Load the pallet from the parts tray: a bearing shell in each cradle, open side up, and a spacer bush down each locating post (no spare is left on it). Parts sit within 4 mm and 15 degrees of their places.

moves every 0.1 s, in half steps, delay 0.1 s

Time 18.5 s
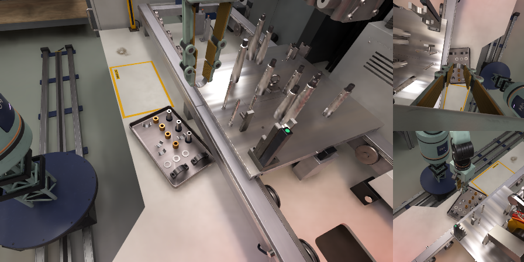C552 R509569347499600500411499455036e429399346

R574466464499504498500
R575470466499504498500
R577476465498504496500
R578482467498504496500
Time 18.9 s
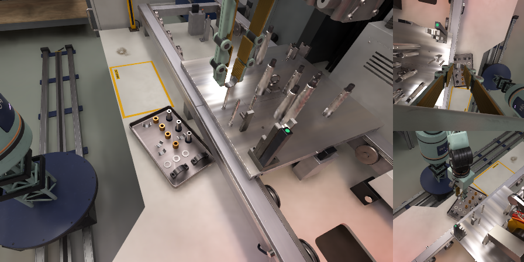C552 R525562339499600500409499458036e434402342

R579488469
R583492469499502498500
R581494470
R577500474
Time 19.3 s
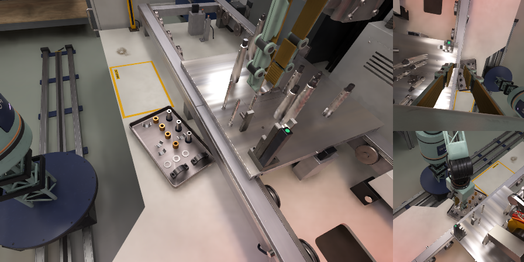C552 R543558332498600500409499460036e443410338

R570506478
R555508484
R540506490
R520502496
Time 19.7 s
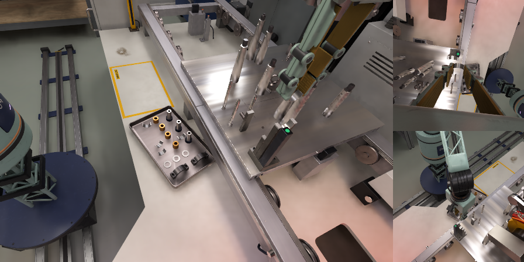C552 R556559328498600500409498460036e452419336

hold
hold
hold
R504508503
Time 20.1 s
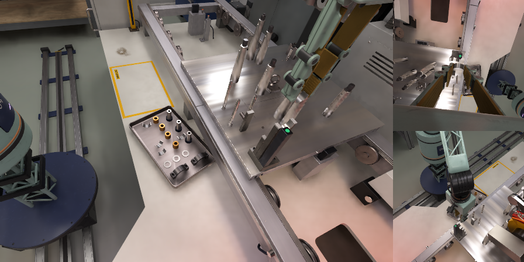C552 R558559327500600500409500460036e453420336

R506516503500502500500
R511524503
R513530502
R513536502501500497500
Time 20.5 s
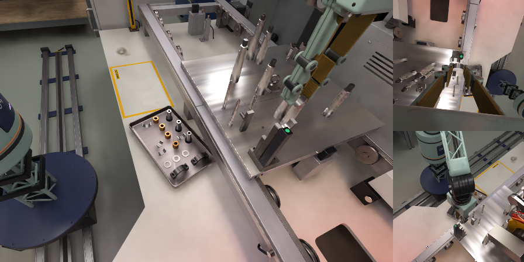C552 R559562328500600500408499460036e455422336

R513542502
R510542501
R508544502
R505538502
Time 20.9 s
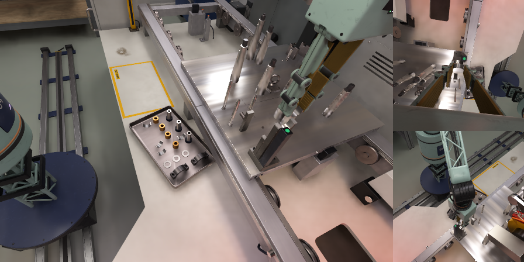C552 R562572328500600500408500460036e460427336

R503536501
R500528500
R500518500
R500508500
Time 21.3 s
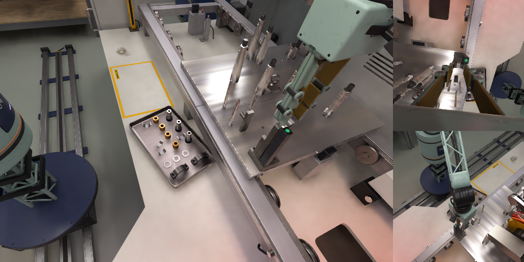C552 R562579328500600500408500460036e463430336

hold
hold
hold
R498502501
R498504501
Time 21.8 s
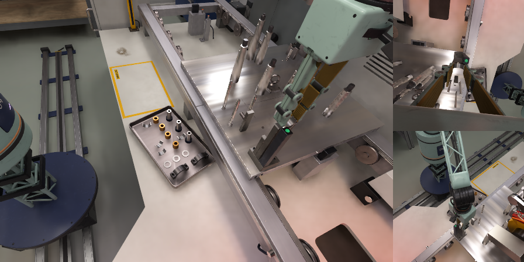C552 R562579328501600500408501460036e463431335

R498506501
R498508501
R498508501
hold
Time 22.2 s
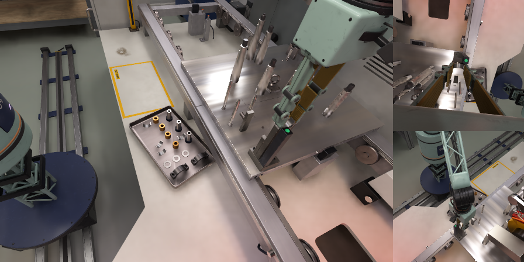C552 R562581329501600500408501460036e463431336

R498502501
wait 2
R500502500500502500509
R500500500500502500515
R500500500500500500504
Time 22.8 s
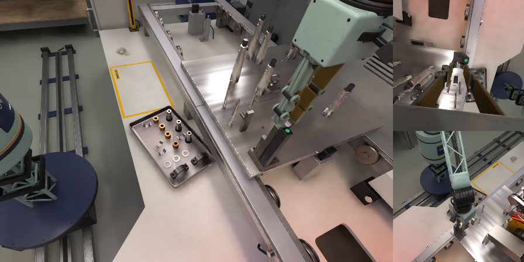C552 R562581329501600500408501461036e463431336

hold
R500502500500500500493
hold
hold
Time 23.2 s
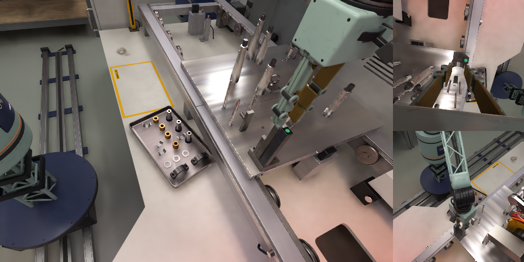C552 R562581329501600500408500461040e463431336

hold
hold
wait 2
R498484501
R492466502
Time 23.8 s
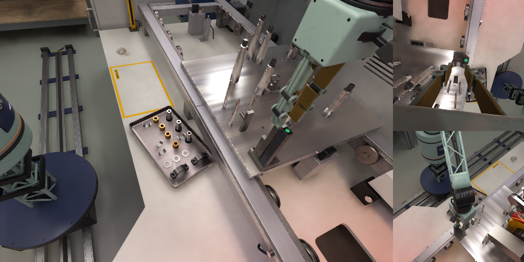C552 R562581329501600500408500461044e463431336

R473448505
R456446510500498500500
R431458519500492500500
R414478526501486502503
